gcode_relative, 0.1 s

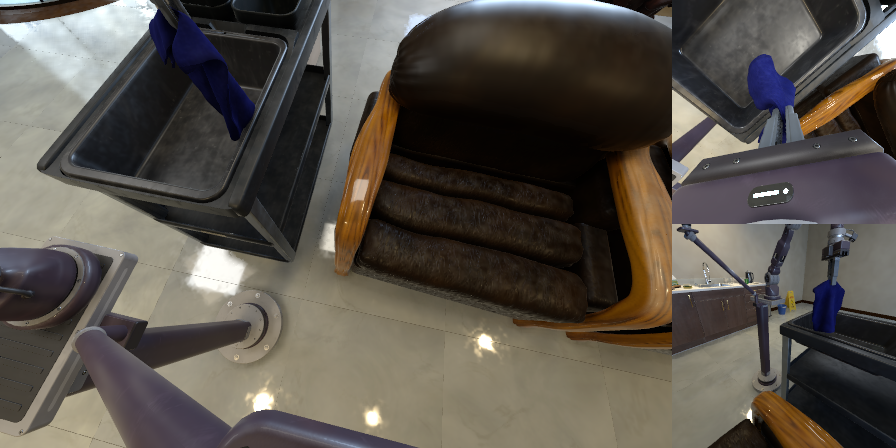R 574 -81 1130, 13 -6 -99, 88 -45 14, 9. Camera 165 -449 1360, 35 7 -93, 21 -98 0

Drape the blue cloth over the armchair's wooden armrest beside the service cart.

G91 G1 X-0.3 Y-24.3 Z-0.9 A-0.7 B-1.5 C-2.9 S4.8
